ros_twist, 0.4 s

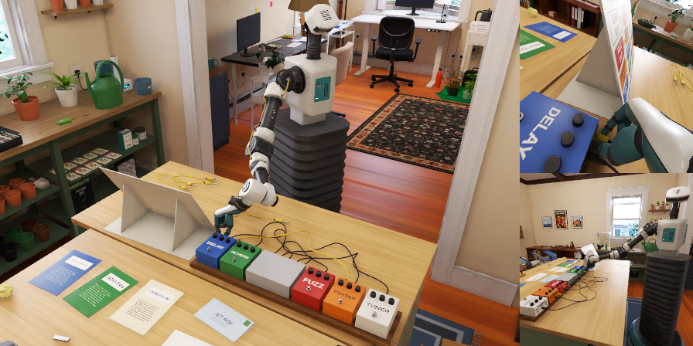R 371 -669 47, 21 -25 -95, -88 -47 -7, 3, tips 18 33 125, 16 57 126, 6 44 65, -10 42 58, -22 41 52. Base. Camera 1611 -1224 1051, -76 44 -48, 50 87 0

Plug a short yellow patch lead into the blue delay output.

twist: {linear: {x: -0.003, y: 0.005, z: 0.001}, angular: {x: 0.00, y: 0.00, z: 0.00}}
gripper: {position: 0.000}
thumb: {thumb_x: -0.005, thumb_y: -0.008, thumb_z: 0.001}
index: {index_x: 0.000, index_y: 0.007, index_z: 0.003}
middle: {middle_x: 0.000, middle_y: 0.000, middle_z: 0.005}
ring: {ring_x: 0.000, ring_y: -0.002, ring_z: 0.006}
little: {little_x: 0.001, little_y: 0.000, little_z: 0.003}
cmd_vel: {linear: {x: 0.000, y: 0.000}, angular: {z: 0.000}}
